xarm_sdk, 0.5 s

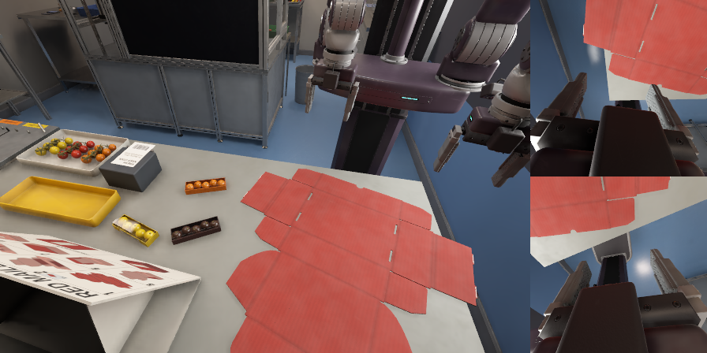R 326 -127 219, 0 0 -100, 0 -100 0, 94. L 434 192 208, 0 0 -100, 0 -100 0, 94. Base. Camera 940 -28 527, -67 -31 -68, -42 91 0
right.set_servo_cartesian([326.0, -127.2, 219.1, 179.9, 0.1, 0.0])
right.set_gripper_position(850)
left.set_servo_cartesian([434.3, 192.1, 208.4, 179.9, 0.2, 0.0])
left.set_gripper_position(850)
base.move(0.0, 0.0, 0.0)

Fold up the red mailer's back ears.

right.set_servo_cartesian([325.6, -128.0, 219.1, 180.0, 0.1, 0.0])
left.set_servo_cartesian([433.9, 191.3, 208.7, 180.0, 0.1, 0.0])
base.move(15.6, 41.7, -4.0)
